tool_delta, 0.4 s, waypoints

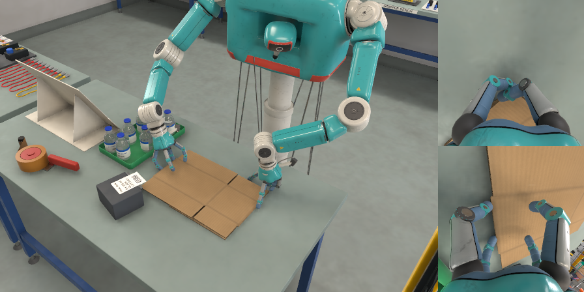R -163 941 1109, 34 91 -24, 10 -29 -95, 80, tips 0 -47 123, 47 0 124, 0 46 123, -48 0 124. L 207 960 992, 24 97 6, 79 -16 -59, 66, tips 0 -19 97, -9 0 106, 0 -98 106, -100 0 105. Base. Camera 969, 1 61 79, 100 -1 0

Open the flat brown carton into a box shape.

R514507506500500500495t500502500i496500500m500495500r503500500 L505499503498502500502t500500500i498500498m500497498r501500500 B500500500
